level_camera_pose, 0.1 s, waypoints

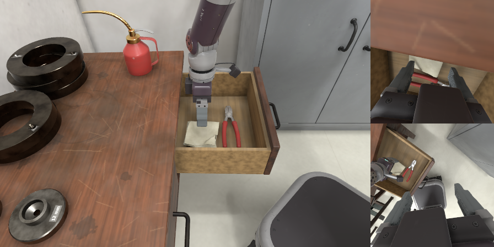R 212 215 645, 0 100 0, 74 0 67, 94. L 22 522 516, -1 99 -12, 6 12 99, 76. Camera 1046, -4 74 67, 100 6 0
R553554411500600500574500567094 L506631379499599488506512599076

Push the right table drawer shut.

L506624374500600499506501600076
